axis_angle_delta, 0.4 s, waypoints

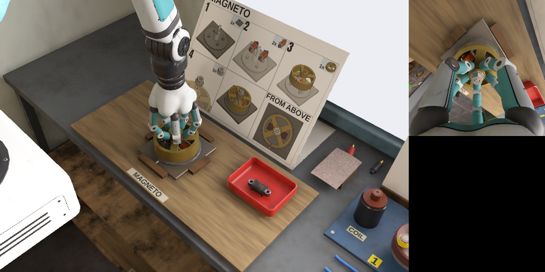R 518 116 79, 1 0 -100, -5 -100 0, 29, tips 0 -22 147, 21 -7 146, 14 18 146, -13 19 146, -21 -7 147. Camera 40 -462 817, 49 50 -71, 70 -71 -1

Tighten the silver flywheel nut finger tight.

position: 0.0 0.0 0.0; rotation: -0.03 0.04 1.00 3.5; gripper: 1.4; thumb: 0.0 0.8 -0.3; index: -0.7 0.2 -0.4; middle: -0.5 -0.7 -0.4; ring: 0.5 -0.7 -0.4; little: 0.9 0.4 -0.4
